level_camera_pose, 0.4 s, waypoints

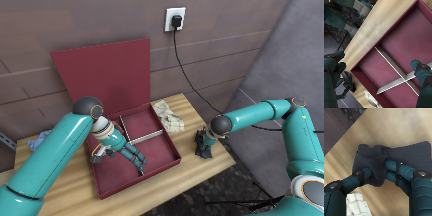R 261 681 390, 4 96 27, -12 27 -95, 21, tips 0 -19 143, 12 20 145, -12 20 145. L -81 541 224, 34 93 -15, -85 38 37, 120, tips 0 70 145, 12 -68 146, -12 -68 146. Base. Camera 1447, 6 75 65, 100 -8 0
R565670348504596527488527405021t500500500i500500500m500500500 L480635306534593485415538537120t500500500i500500500m500500500 B500500500

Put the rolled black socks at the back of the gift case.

R565671347504596528488529405004t500509498i500491499m500491499 Lm500500501
